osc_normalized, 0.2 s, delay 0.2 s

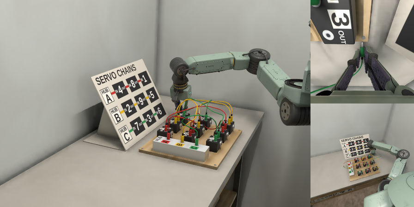R 732 -137 27, 0 -31 -95, 100 0 0, 10. Base. Camera 175 1448 604, 38 -87 -30, -91 -41 3

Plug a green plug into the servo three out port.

[0.004, 0.019, -0.002, 0.007, 0.000, 0.000, 0.87, 0.000, 0.000, 0.000]
